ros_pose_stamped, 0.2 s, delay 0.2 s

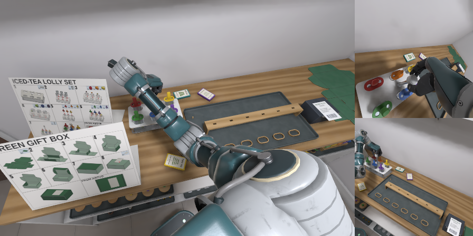R 591 -230 1071, 1 2 -100, 29 -96 -1, 24, tips 14 25 125, 23 64 125, 6 65 125, -10 43 56, -22 42 51. Base. Head -34 54. Camera 113 -45 1589, 48 -33 -82, -57 -82 0
pose: {position: {x: 0.5908, y: -0.2301, z: 1.0713}, orientation: {x: -0.989, y: -0.146, z: -0.007, w: 0.007}}
gripper: {position: 0.0242}
thumb: {thumb_x: 0.0136, thumb_y: 0.0255, thumb_z: 0.1249}
index: {index_x: 0.0233, index_y: 0.0641, index_z: 0.1250}
middle: {middle_x: 0.0061, middle_y: 0.0653, middle_z: 0.1252}
ring: {ring_x: -0.0100, ring_y: 0.0431, ring_z: 0.0557}
little: {little_x: -0.0219, little_y: 0.0421, little_z: 0.0506}
base: {forward: 0.0000, left: 0.0000, turn_left: 0.000}
head: {pan: -0.602, tilt: 0.950}

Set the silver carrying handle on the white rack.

pose: {position: {x: 0.5886, y: -0.2311, z: 1.0683}, orientation: {x: -1.000, y: 0.009, z: 0.002, w: 0.001}}
gripper: {position: 0.0090}
thumb: {thumb_x: 0.0171, thumb_y: 0.0407, thumb_z: 0.1209}
index: {index_x: 0.0223, index_y: 0.0593, index_z: 0.1237}
middle: {middle_x: 0.0060, middle_y: 0.0591, middle_z: 0.1231}
ring: {ring_x: -0.0102, ring_y: 0.0434, ring_z: 0.0556}
little: {little_x: -0.0215, little_y: 0.0421, little_z: 0.0505}
base: {forward: 0.0002, left: 0.0001, turn_left: 0.000}
